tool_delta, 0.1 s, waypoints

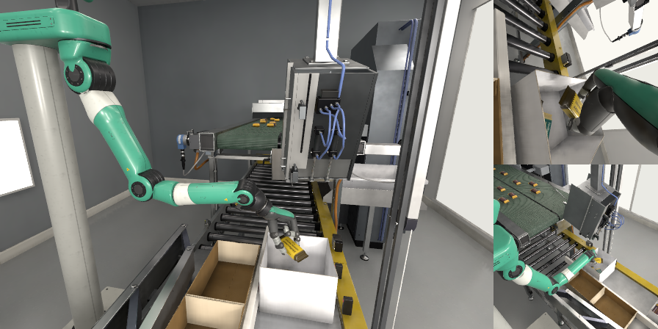R 157 488 743, 29 90 -31, 84 -8 54, 26, tips 21 26 153, 22 91 154, 9 55 79. Camera 669, 0 24 97, 100 0 0

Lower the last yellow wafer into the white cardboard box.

R500495524506505503485t501517497i502483496m500500500
